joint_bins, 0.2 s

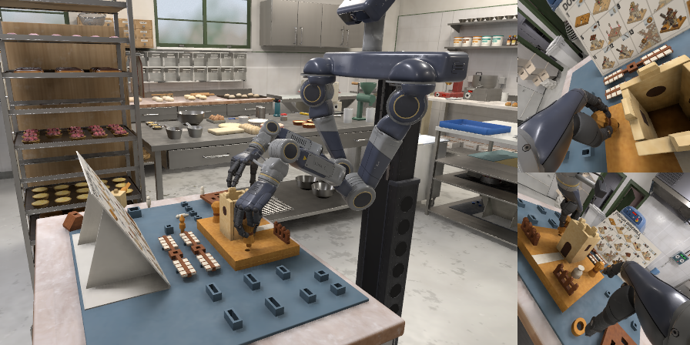R joints 56 -16 -33 128 32 -77 -48, 401 -176 1022, 28 13 -95, 86 41 31, 96, tips 15 -12 123, 23 106 124, 6 106 125, -10 40 66, -21 39 60. L joints -51 26 41 98 -31 -82 18, 519 109 996, 0 0 -100, -97 -26 0, 14, tips 15 -31 124, 24 -59 125, 7 -62 125, -10 -43 56, -22 -42 51. Torso joints 706. Base. Camera 954 981 1448, -45 -85 -28, -88 47 1

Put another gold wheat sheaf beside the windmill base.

128 128 128 128 128 128 128 255 128 128 128 128 128 128 128 128 128 128 128 128 128 128 128 127 127 128 128 128 128 129 0 128 133 130 128 125 130 128 126 129 128 128 128 128 128 128 128 128 128 128
